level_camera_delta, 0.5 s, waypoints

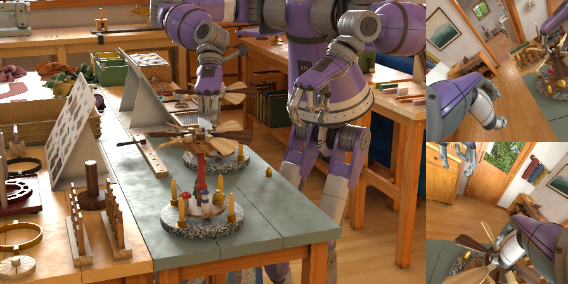R 0 428 1421, 4 100 -5, -17 -4 -98, 12, tips 15 28 124, 15 66 125, 6 44 70, -10 41 64. L 204 373 1244, -2 100 0, 88 2 47, 44, tips 15 -17 124, 23 -76 125, 7 -76 125, -10 -40 66. Base. Camera 701, -1 32 95, 100 2 0

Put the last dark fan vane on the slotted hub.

R455485607500543500500t500499500i500499500m500500503r500500501 L500500500t500500500r500500500
